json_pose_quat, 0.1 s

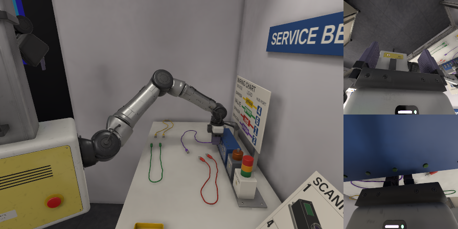R 68 -798 918, 1 0 -100, -86 51 0, 14. L 448 -9 1310, 0 0 -100, 0 -100 0, 94. Base. Camera -613 -159 1401, 83 -45 -34, -48 -88 0
{"right": {"position": [0.068, -0.798, 0.918], "rotation": [0.004, -0.493, 0.870, 0.000], "gripper": 0.014}, "left": {"position": [0.448, -0.009, 1.310], "rotation": [0.000, -1.000, 0.000, 0.000], "gripper": 0.094}, "base": [0.000, 0.000, 0.000]}

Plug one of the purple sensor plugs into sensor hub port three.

{"right": {"position": [0.068, -0.798, 0.919], "rotation": [0.002, -0.492, 0.871, 0.000], "gripper": 0.025}}
